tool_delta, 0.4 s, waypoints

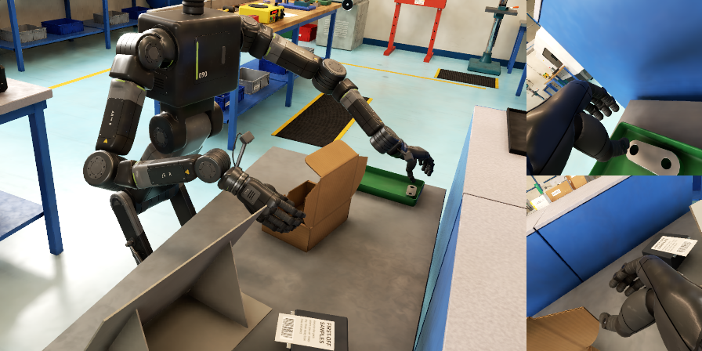R 121 591 974, 81 51 31, 35 0 -93, 42, tips 15 18 124, 21 75 125, 4 75 125, -13 75 122, -28 78 109. L 601 715 1460, 36 93 13, -87 38 -32, 44, tips 15 -17 124, 21 -76 125, 4 -77 126, -12 -77 122, -28 -79 109. Base. Camera 776, 4 46 89, 100 -8 0

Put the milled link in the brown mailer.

R500501500500500500501t500500500i500501500m500500500r500500500l500500500 L503502500500500500499t500500500i500500500m500500499r500500500l500500500 B500500500
